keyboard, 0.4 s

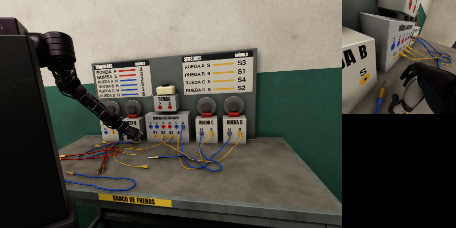R -232 381 1065, 3 89 46, 99 3 -13, 25, tips 13 14 90, 13 65 92, 5 36 63, -8 34 56, -18 33 50. Base. Camera 423, -2 22 97, 100 7 0

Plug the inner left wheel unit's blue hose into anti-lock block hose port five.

> d1 f12 w22 e13 l1
